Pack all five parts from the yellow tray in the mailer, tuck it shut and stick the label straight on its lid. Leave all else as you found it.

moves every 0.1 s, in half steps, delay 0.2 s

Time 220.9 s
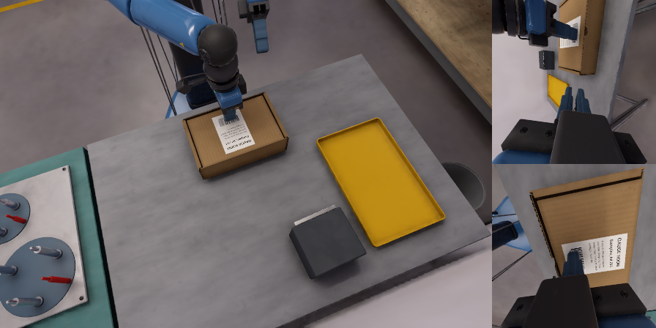C565 R486665358501600497535496406000e424604411 L508646395512557419491582557010e509592519

R500494498 L500500498500500500540
R499474498500500500540
R490450498496500499540
R474438496490500498540
R450442493483500494540
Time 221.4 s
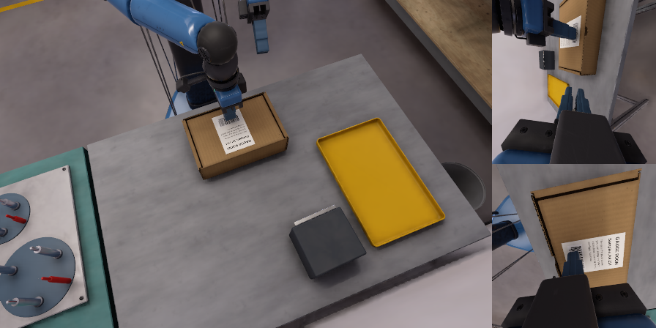C565 R486662358501600497535496406000e424604411 L508647394512557419491582557010e509592519

R431452488479500491540
R419458487476500490527
R419462487473500492500 L500500500
R423464486473500492500
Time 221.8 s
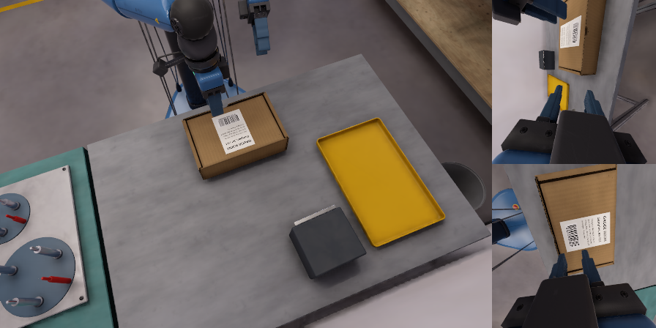C565 R476650356506599485535484408038e415607418 L508647394512557419491582557050e509592519

R429466486477500493500
R447474490483500494500
R466486494488502497500
R484494496494502499500
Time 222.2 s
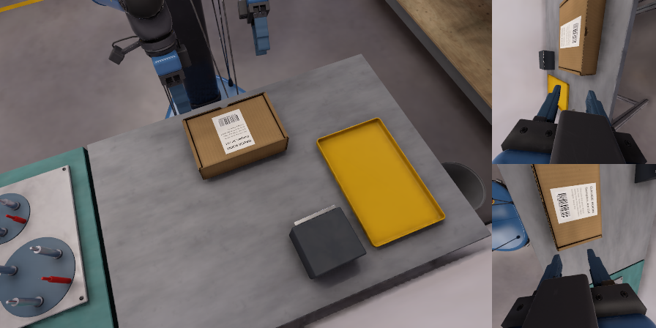C565 R459642353513594467533465412050e402609430 L508647394512557419491582557050e509592519

R496498499498500500500
hold
hold
hold
